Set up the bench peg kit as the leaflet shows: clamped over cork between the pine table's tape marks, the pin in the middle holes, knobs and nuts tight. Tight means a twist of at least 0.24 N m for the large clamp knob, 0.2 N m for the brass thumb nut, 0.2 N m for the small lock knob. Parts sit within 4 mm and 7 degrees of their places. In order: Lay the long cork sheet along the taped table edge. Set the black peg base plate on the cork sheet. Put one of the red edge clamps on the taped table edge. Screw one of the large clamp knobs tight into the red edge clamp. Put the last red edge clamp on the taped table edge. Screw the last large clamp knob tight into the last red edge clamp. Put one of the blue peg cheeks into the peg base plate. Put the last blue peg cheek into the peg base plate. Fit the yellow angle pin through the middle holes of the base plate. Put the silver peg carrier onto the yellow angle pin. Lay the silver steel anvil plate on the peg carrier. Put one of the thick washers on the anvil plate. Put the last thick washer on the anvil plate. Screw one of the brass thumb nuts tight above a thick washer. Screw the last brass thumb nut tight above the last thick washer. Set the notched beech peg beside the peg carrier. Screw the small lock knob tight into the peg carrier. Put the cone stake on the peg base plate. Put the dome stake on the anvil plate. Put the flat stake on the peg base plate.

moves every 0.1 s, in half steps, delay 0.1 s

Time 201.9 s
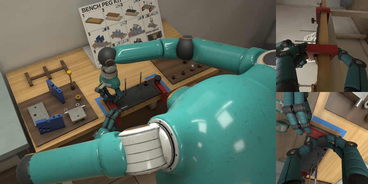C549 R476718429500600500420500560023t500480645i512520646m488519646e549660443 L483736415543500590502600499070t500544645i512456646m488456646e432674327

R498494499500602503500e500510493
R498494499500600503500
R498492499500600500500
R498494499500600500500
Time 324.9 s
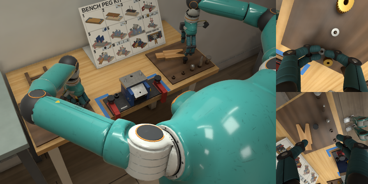C549 R560697493500600500518500402076t500453646i512546647m488546647e629641463 L440730427501600500410501544007t500514630i512489631m488491630e435643358

L500498500
hold
hold
L512480504
L524458507500502503500
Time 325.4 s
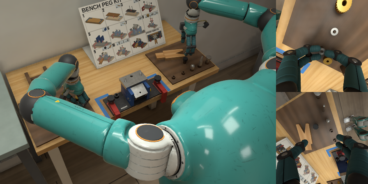C549 R560697493500600500518500402076t500453646i512546647m488546647e629641463 L440728427502600500410502544007t500514630i512489631m488491630e435643358

L538444515501510506500
L552440520498518506500
L566432525497520508500t500496497i500505497m500501500
L575424526499522509500
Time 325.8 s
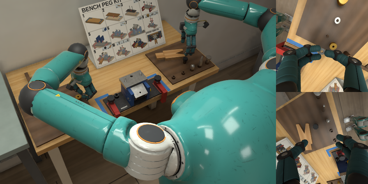C549 R560697493500600500518500402076t500453646i512546647m488546647e629641463 L448718430498600500414499551007t500514630i512489631m488491630e436637360

L581424528499522509500
L580430529499522509500
L581442531497522508500
L582454529497522508500
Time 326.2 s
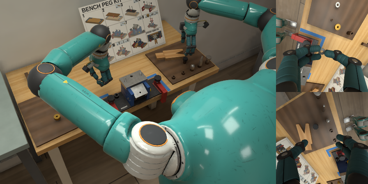C549 R560697493500600500518500402076t500453646i512546647m488546647e629641463 L467700437491600500425493566007t500514629i512489631m488491630e442629369

L592466533496522509500e558476560
L598480538496520509500e569482566
L604500540496520509500
L603518538497522508500
